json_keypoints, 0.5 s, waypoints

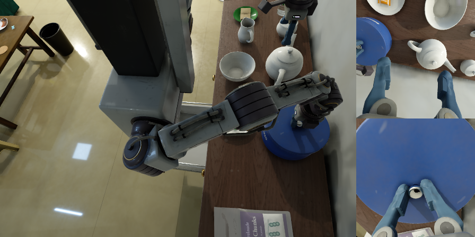R 469 -2 914, 0 0 -100, 100 0 0, 16. L 375 200 1123, 0 0 -100, 0 100 0, 72. Base. Camera 207 -338 1605, -20 41 -89, 98 16 -14
{"right": {"points": [469.8, -1.6, 1034.2, 451.3, -1.8, 914.2, 487.5, -1.7, 914.1]}, "left": {"points": [374.8, 199.8, 1242.9, 374.8, 245.8, 1122.9, 374.8, 153.8, 1122.8]}, "base": [0.0, 0.0, 0.000]}

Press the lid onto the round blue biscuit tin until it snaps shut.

{"right": {"points": [469.5, -2.1, 1021.8, 455.1, -2.3, 901.9, 483.7, -2.3, 901.8]}, "left": {"points": [374.9, 199.8, 1242.8, 374.9, 245.9, 1122.8, 374.9, 153.9, 1122.8]}}
